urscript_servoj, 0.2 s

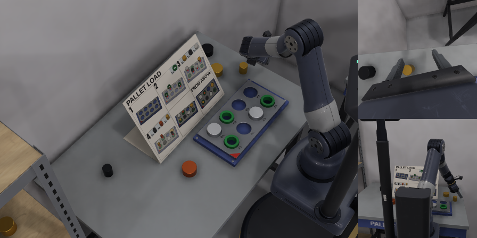R joints 18 39 92 -48 41 -84, 508 -257 89, 12 -55 -83, -98 -19 -2, 76. Torso joints 520. Base. Camera -164 996 1616, 39 -43 -81, -77 -63 -4
servoj([0.3110, 0.6826, 1.6001, -0.8344, 0.7134, -1.4578])
rq_move(78)
set_torso([0.520])
set_base([0.000, 0.000, 0.0000])

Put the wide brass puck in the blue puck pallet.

servoj([0.3200, 0.7111, 1.4792, -0.5722, 0.7953, -1.6523])
set_base([0.000, 0.000, 0.0001])
